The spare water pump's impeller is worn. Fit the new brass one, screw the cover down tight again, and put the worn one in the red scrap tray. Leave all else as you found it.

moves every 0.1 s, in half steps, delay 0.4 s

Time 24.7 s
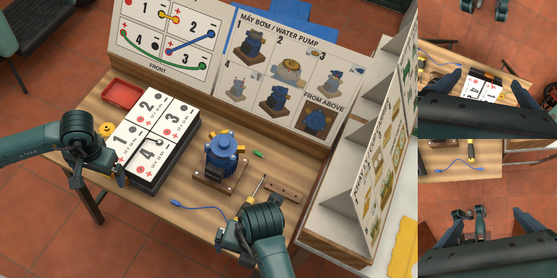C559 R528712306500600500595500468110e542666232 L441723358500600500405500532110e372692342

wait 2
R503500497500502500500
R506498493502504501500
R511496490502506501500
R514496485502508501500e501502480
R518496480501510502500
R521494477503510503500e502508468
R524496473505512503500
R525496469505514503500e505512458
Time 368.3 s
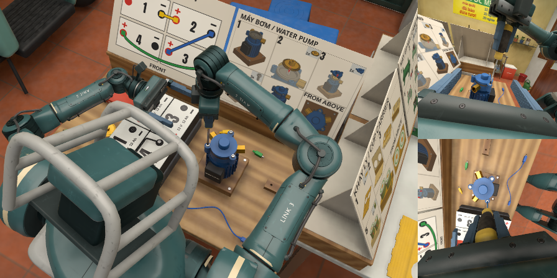C559 R509717397501600500495500400029e560672344 L491730415588500453453500412110e383732394

R500504500500484500500
R500504500500484500500
R501504502498482501500
R501504502498482501500
R500504500500484500500
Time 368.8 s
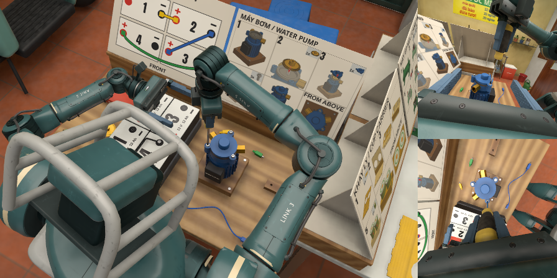C559 R509717397502600501511501401029e560672344 L491730415588500453453500412110e383732394

R500504500500484500500
R500504500500482500500
R500504500500482500500
R500504500500482500500
R500504500500484500500
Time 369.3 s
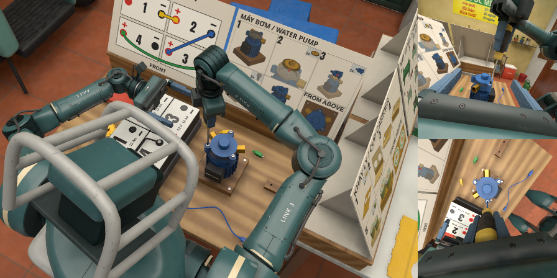C559 R509717397501600501525500403029e560673344 L491730415588500453453500412110e383732394

R500504500500484500500
R500504500500482500500
R500504500500482500500
R500504500500484500500
R500504500500484500500
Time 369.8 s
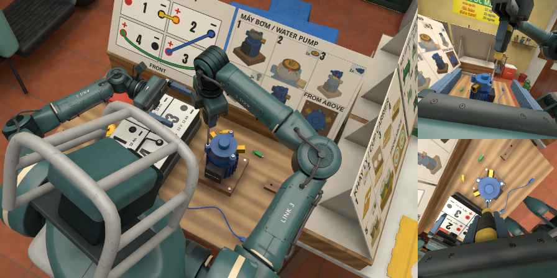C559 R509717397501600501541500409029e561674344 L491730415588500453453500412110e383732394

R500504500500482500500
R502504501499482502500
R502504501499484502500
R500504500500484500500
R499504504498482499500
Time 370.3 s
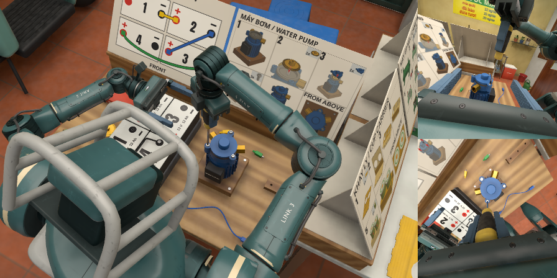C559 R508717397501600501553500415029e561674344 L491730415588500453453500412110e383732394

R499504502498482499500
R500504500500484500500
R501504498502484501500
R500504500500482500500
R500504500500482500500
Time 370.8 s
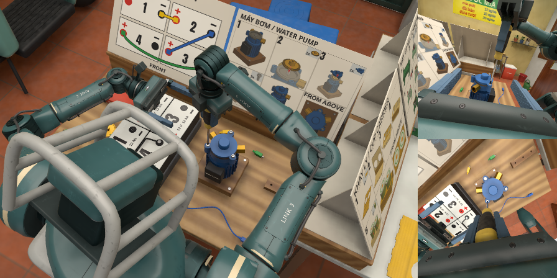C559 R509717397501600500567500426029e560675345 L490730415588500453453500412110e383732394

R500504500500482500500
R500504500500484500500
R499504502498484499500
R499504502498482499500
R500504500500482500500
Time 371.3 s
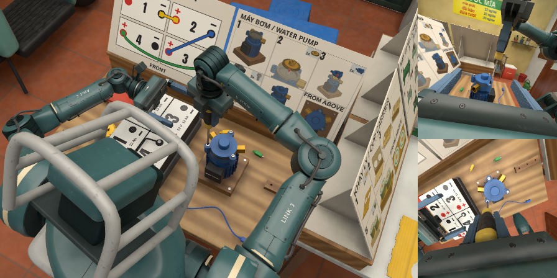C559 R509717397501600501577500436029e561675345 L490730415588500453453500412110e383732394

R500504500500484500500
R502504501499484502500
R502504501499482502500
R500504500500482500500
R500504500500486500500
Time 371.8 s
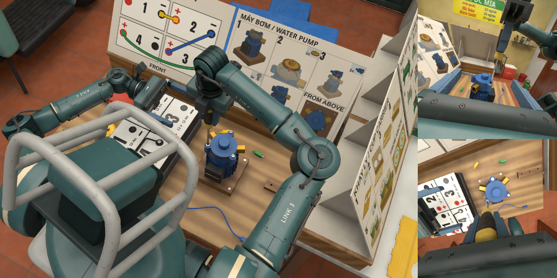C559 R508717397501600501586500449029e561676345 L491730415588500453453500412110e383732394

hold
hold
hold
R500498500
R500496500
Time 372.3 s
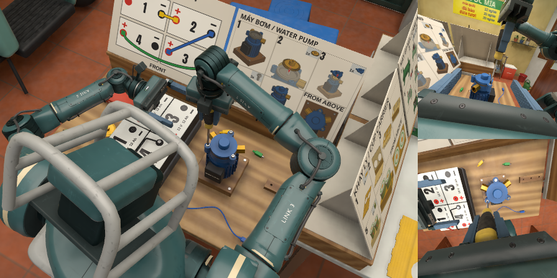C559 R509717397500600501592500460029e561676345 L490730415588500453453500412110e383732394

R500494500
R500492500
hold
hold
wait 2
R500498500500520500500
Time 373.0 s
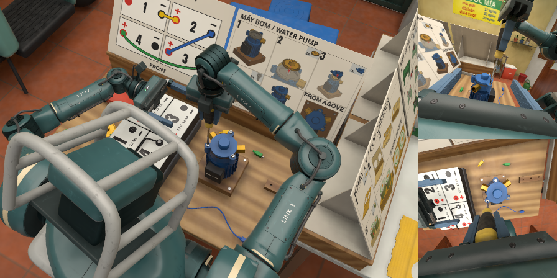C559 R509716397500600501592500460029e561676345 L491730415588500453453500412110e383732394

R500498500500554500500
R500500500500580500500
R500500500500588500500
R500500500500588500500
R500500500500588500500
R500500500500590500500
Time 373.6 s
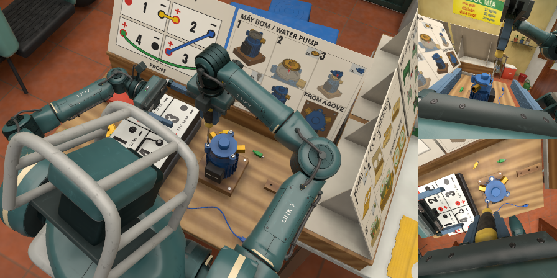C559 R509715397500600501578500438029e561675345 L491730415588500453453500412110e383732394

R500500500500588500500
R500500500500588500500
R500498500500590500500
R500498500500590500500
R502500501500588500500e498482493
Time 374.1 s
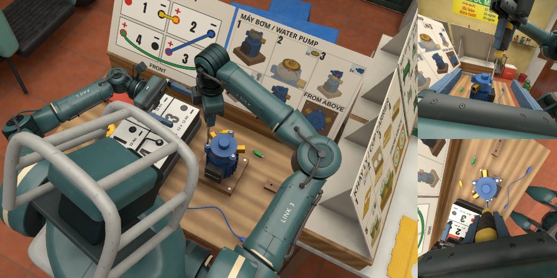C559 R509716397501600500509500400029e560673344 L491730415588500453453500412110e383732394

R502500501500588500500
R498498499501590498500
R498500499500590500500
R500500500500588500500
R502500501500568500500
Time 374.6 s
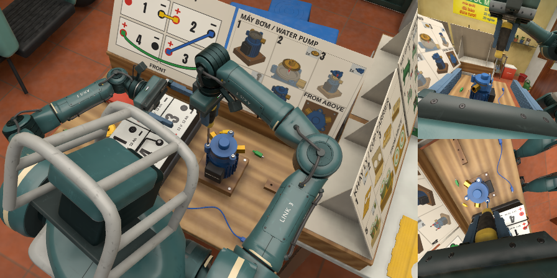C559 R509716397501600499434500425029e560670343 L491730415588500453453500412110e383732394

R500500500500534500500
hold
hold
hold
hold
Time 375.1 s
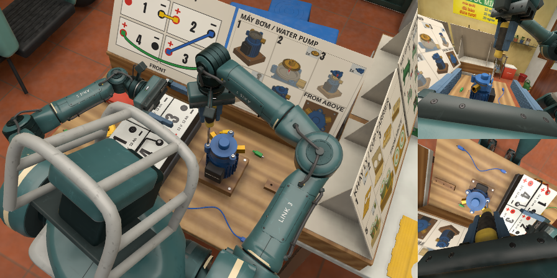C559 R509716397500600499401500487029e559667342 L491730415588500453453500412110e383732395

hold
R501502498
R501506498
R500506500
R500506500
R500506500
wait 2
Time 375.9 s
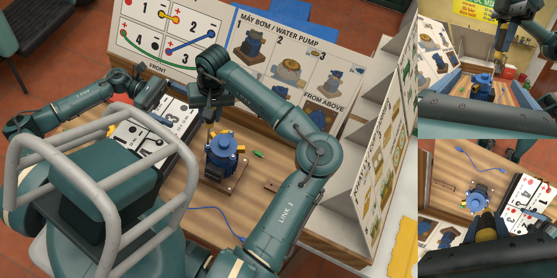C559 R509716397500600499401500488029e559667342 L491730415588500453453500412110e383732395

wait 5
R500504500
hold
hold
R500506500
hold
hold
R499498502
R499496502
R500494500
R501494498
R500494500
hold
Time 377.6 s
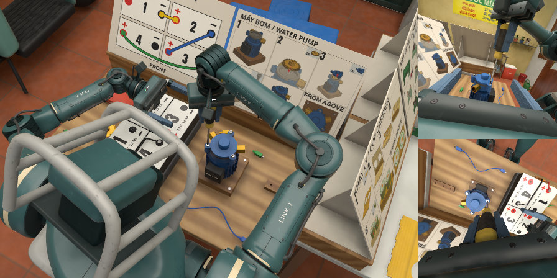C559 R509716397500600499401500488029e559667342 L491730415588500453453500412110e383732395

hold
hold
R500500500500518500500
R500500500500550500500
R500500500500572500500
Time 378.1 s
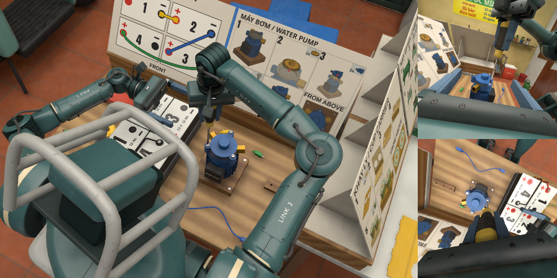C559 R509715397500600499401500488029e559666342 L491730415588500453453500412110e383732395

R501498498500578500500
R501500498500562500500
R500500500500532500500
hold
hold
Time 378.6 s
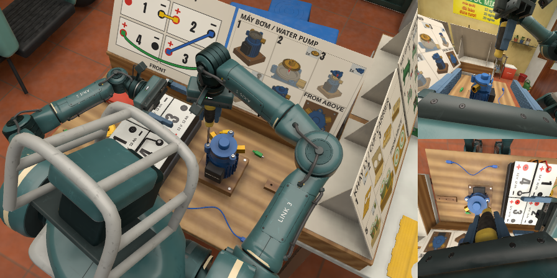C559 R509715397500600499403500526029e559665342 L491730415588500453453500412110e383732395

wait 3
R500502500
R500506500
R500506500
R500506500
R500506500
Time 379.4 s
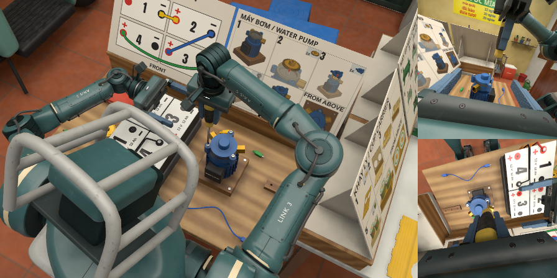C559 R509715397499600499411500546029e559664341 L491730415588500453453500412110e383732395

R500506500
R500506500
hold
hold
hold
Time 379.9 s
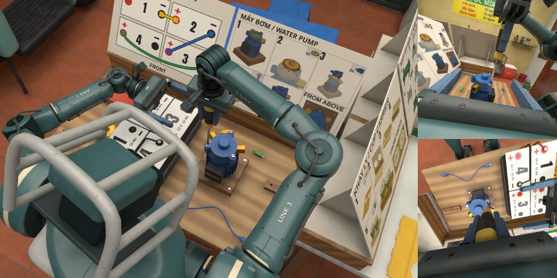C559 R509717397500600499411500546029e559664341 L491730415588500453453500412110e383732395

hold
hold
R500504500
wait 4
R499506502
hold
hold
hold
R500504500
R500502500
hold
R500500500
R500500500500498500500
R500500500500492500500
R500500500500488500500
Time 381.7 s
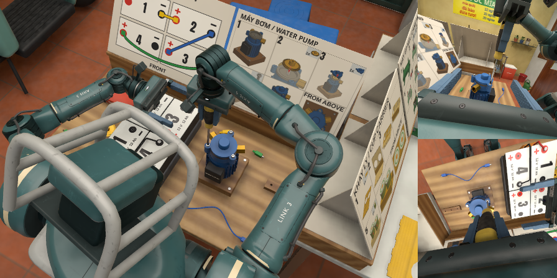C559 R509717397500600499411500546029e559664342 L491730415588500453453500412110e383732395

R500500500500488500500
R500500500500490500500
R500500500500488500500
R500502500500488500500
R500502500500488500500
R500500500500488500500
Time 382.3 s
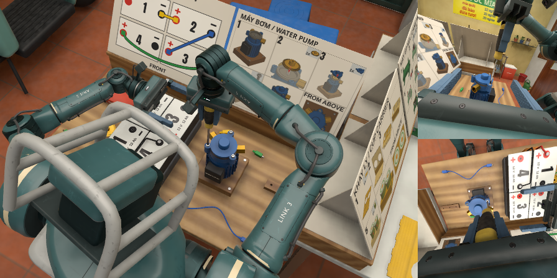C559 R509717397500600499407500538029e559665342 L491730415588500453453500412110e383732395

R500500500500488500500
R500500500500488500500
R500502500500488500500
R500500500500490500500
R500500500500490500500
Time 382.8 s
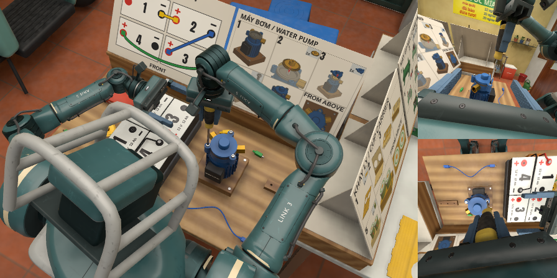C559 R509717397500600499404500528029e559665342 L491730415588500453453500412110e383732395

R500500500500488500500
R500502500500488500500
R500500500500488500500
R500500500500488500500
R500500500500488500500
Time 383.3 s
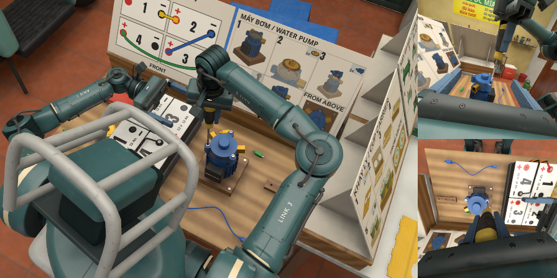C559 R509717397500600499401500517029e559666342 L491730415588500453453500412110e383732395

R500502500500488500500
R500500500500488500500
R500500500500488500500
R500500500500488500500
R500500500500488500500
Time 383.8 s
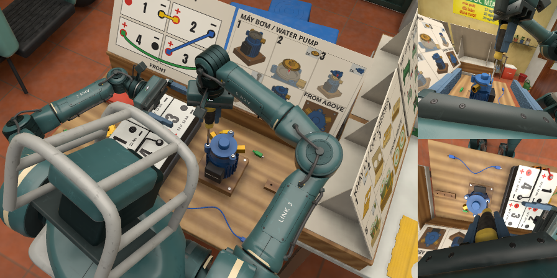C559 R509717397500600499400500507029e559667342 L491730415588500453453500412110e383732395

R500502500500490500500
R500500500500490500500
R500500500500488500500
R500500500500488500500
R500502500500488500500
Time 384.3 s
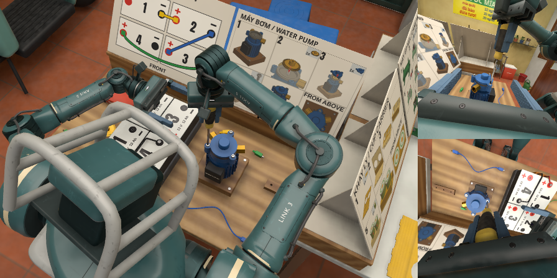C559 R509717397500600499400500495029e559667342 L491730415588500453453500412110e383732395

R500502500500488500500
R500502500500488500500
R500500500500488500500
R500500500500488500500
R500500500500488500500
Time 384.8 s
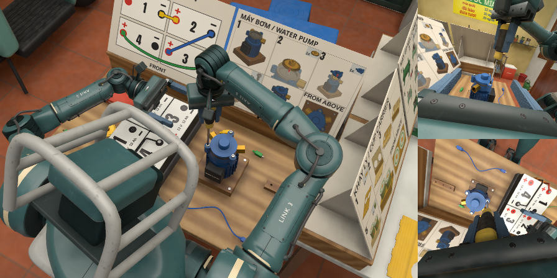C559 R509717397500600499401500485029e560668343 L491730415588500453453500412110e383732395

R500500500500488500500
R500500500500488500500
R500500500500488500500
R500500500500490500500
R500500500500490500500
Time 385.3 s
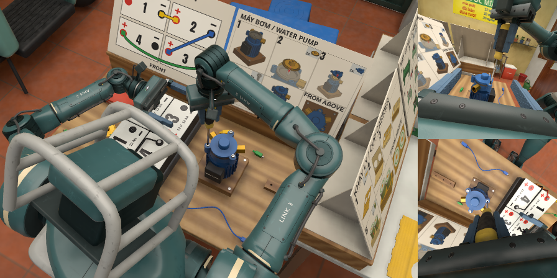C559 R509717397501600499403500474029e560668343 L491730415588500453453500412110e383732395

R500500500500488500500
R500500500500488500500
R500500500500488500500
R500500500500488500500
R500502500500488500500
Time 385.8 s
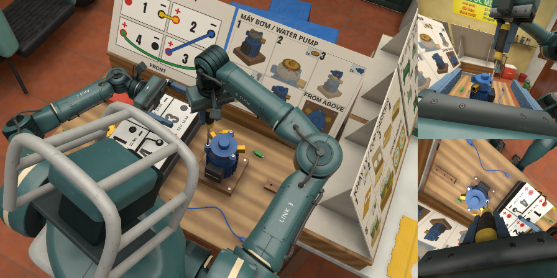C559 R509717397501600499407500463029e560669343 L491730415588500453453500412110e383732395

R500502500500488500500
R500502500500488500500
R500502500500488500500
R500500500500488500500
R500500500500488500500
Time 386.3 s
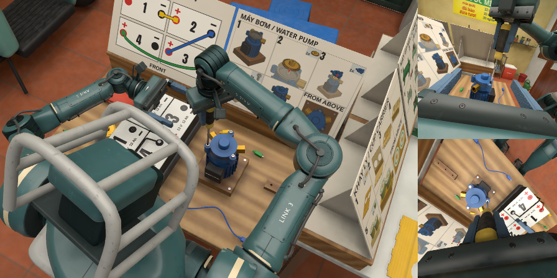C559 R509717397501600499412500453029e560669343 L491730415588500453453500412110e383732395

R500500500500490500500
R500500500500488500500
R500500500500488500500
R500500500500488500500
R500500500500488500500
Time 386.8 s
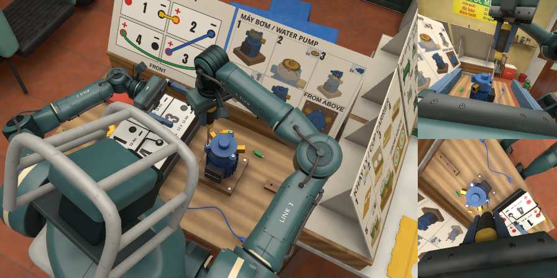C559 R509717397501600500417501444029e560670343 L491730415588500453453500412110e383732395

R500500500500488500500
R500500500500490500500
R500500500500490500500
R500500500500488500500
R500500500500488500500
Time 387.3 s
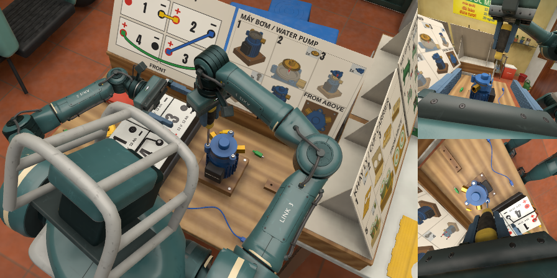C559 R509717397501600500423501436029e560670343 L491730415588500453453500412110e383732395

R500500500500488500500
R500500500500488500500
R500500500500488500500
R500502500500488500500
R500502500500488500500
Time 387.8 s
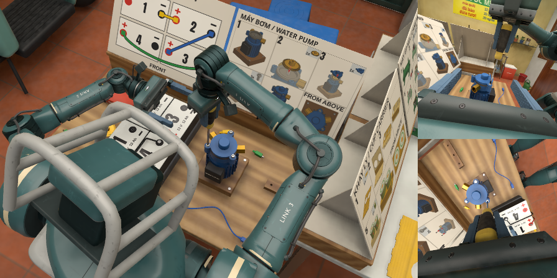C559 R509717397501600500430501428029e560671343 L491730415588500453453500412110e383732395

R500500500500488500500
R500500500500488500500
R500500500500488500500
R500500500500488500500
R500500500500490500500
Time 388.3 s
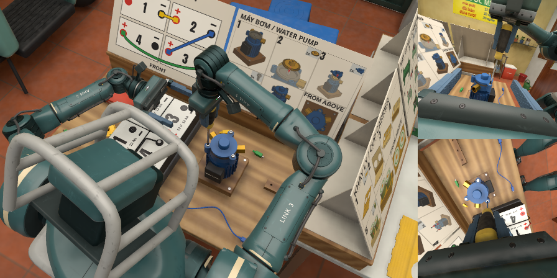C559 R509717397501600500439501421029e560671344 L491730415588500453453500412110e383732395

R500500500500490500500
R500500500500488500500
R500500500500488500500
R500502500500488500500
R500500500500488500500
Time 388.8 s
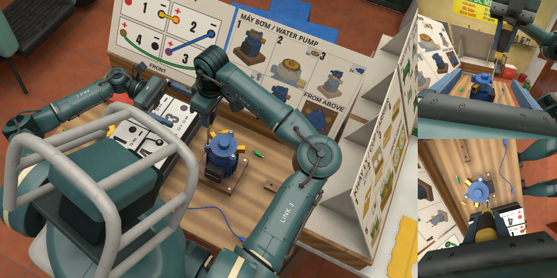C559 R509717397501600500448501414029e560672344 L491730415588500453453500412110e383732395

R500500500500488500500
R500500500500488500500
R500500500500492500500
R500500500500496500500
hold
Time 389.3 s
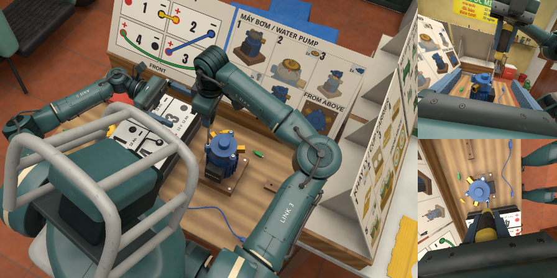C559 R509717397501600500457501410029e560672344 L491730415588500453453500412110e383732395

hold
R500502500
R500504500
hold
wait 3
R500506500
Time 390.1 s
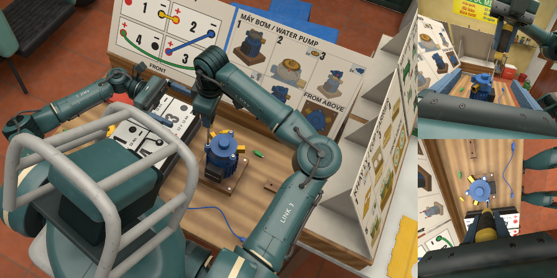C559 R509717397501600500462501407029e560672344 L490730415588500453453500412110e383732395

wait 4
R499504502
R499506502
hold
R500508500
hold
R502508501499492502500
R502510501499478502500
R500510500500468500500
R499510504498464499500
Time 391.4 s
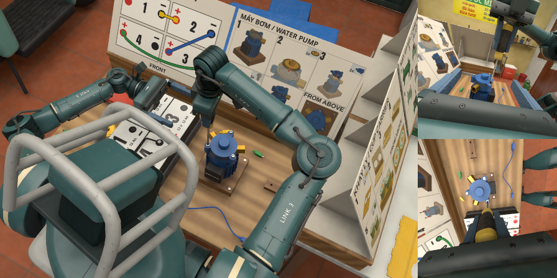C559 R509717397502600500462501407029e560672344 L490730415588500453453500412110e383732395

R499508502498462499500
R500508500500462500500
R500510500500464500500
R500508500500464500500
R500508500500464500500
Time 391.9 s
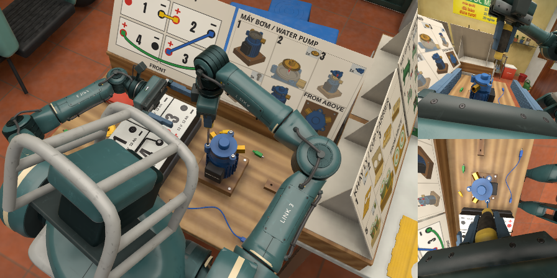C559 R509717397501600500485500401029e560673344 L490730415588500453453500412110e383732395

R504510501499464502500
R504510501499464502500
R500510500500462500500
R498508499501462498500
R499508504498464499500
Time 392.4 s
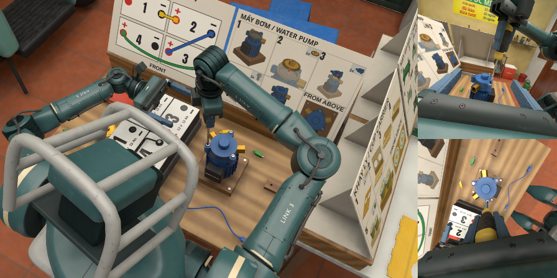C559 R509717397501600501518501402029e560674344 L490730415588500453453500412110e383732395

R499508502498464499500
R500510500500464500500
R500510500500462500500
R500508500500462500500
R500510500500464500500
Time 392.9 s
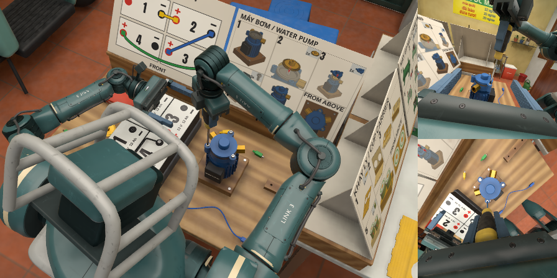C559 R509717397501600500549500413029e561676345 L490730415588500453453500412110e383732395

R500510500500464500500
R501508502498464501500
R501508502498464501500
R500510500500464500500
R500510500500462500500
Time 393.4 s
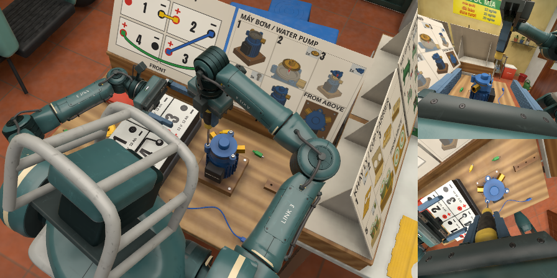C559 R509717397501600502577500436029e561677345 L490730415588500453453500412110e383732395

R500508500500462500500
R500508500500464500500
R500510500500464500500
R500510500500464500500
R499510502498464499500
